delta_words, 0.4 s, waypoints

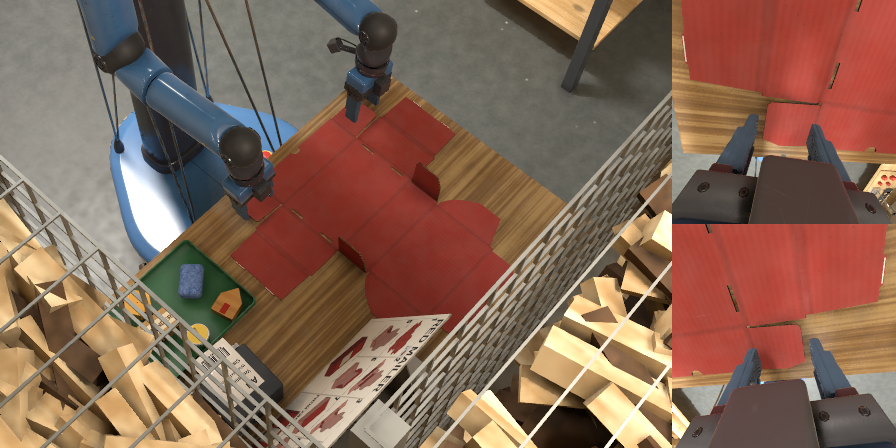R -99 1683 980, 7 99 8, -67 11 -73, 59. L 122 1683 1219, -7 99 -8, -67 -11 -73, 60. Base. Camera 2503, 3 87 48, 100 -4 0

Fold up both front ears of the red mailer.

R down 24 away 2 tipaway 1 tipright 1 L left 2 down 24 tipnear 1 tipleft 1 B500500500
